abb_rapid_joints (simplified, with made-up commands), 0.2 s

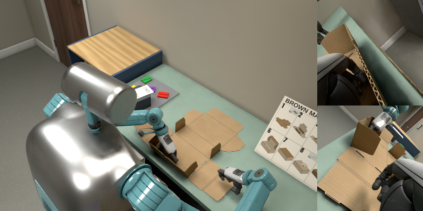R joints 35 40 -24 79 89 -82 -75, 469 -261 28, 2 14 -99, 9 99 14, 27, tips 16 18 106, 16 76 107, 6 44 74. L joints 38 22 -50 97 60 -74 -40, 401 32 -3, 0 4 -100, -2 100 4, 24, tips 15 -20 106, 17 -75 105, 6 -43 73. Torso joints 346. Base. Camera -238 -596 1146, 50 54 -67, 73 -68 0
T_ROB_R: MoveAbsJ [35.0,40.0,-24.2,79.2,88.9,-82.3,-74.9], v10, fine, tool0;
T_ROB_R: g_MoveTo 27.1;
T_ROB_R: Set_thumb [16.4,17.7,106.3];
T_ROB_R: Set_index [16.4,75.9,107.3];
T_ROB_R: Set_middle [6.2,43.6,74.0];
T_ROB_L: MoveAbsJ [37.6,21.6,-49.9,97.1,60.2,-74.1,-39.8], v10, fine, tool0;
T_ROB_L: g_MoveTo 24.2;
T_ROB_L: Set_thumb [15.0,-19.9,105.7];
T_ROB_L: Set_index [16.7,-74.8,104.5];
T_ROB_L: Set_middle [6.1,-43.5,73.3];
Set_torso [346.3];
Set_base [0.0,0.0,0.0];

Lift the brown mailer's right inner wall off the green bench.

T_ROB_R: MoveAbsJ [35.4,39.8,-24.5,79.1,88.5,-82.4,-74.6], v10, fine, tool0;
T_ROB_R: g_MoveTo 27.2;
T_ROB_R: Set_thumb [16.4,17.4,106.2];
T_ROB_R: Set_index [16.2,75.8,107.1];
T_ROB_R: Set_middle [6.2,43.6,73.5];
T_ROB_L: MoveAbsJ [36.9,21.6,-50.4,95.4,59.9,-73.4,-41.0], v50, fine, tool0;
T_ROB_L: g_MoveTo 26.8;
T_ROB_L: Set_thumb [16.2,-19.1,106.5];
T_ROB_L: Set_index [15.8,-76.4,107.4];
T_ROB_L: Set_middle [6.1,-43.5,73.4];
Set_base [-0.1,0.0,0.0];
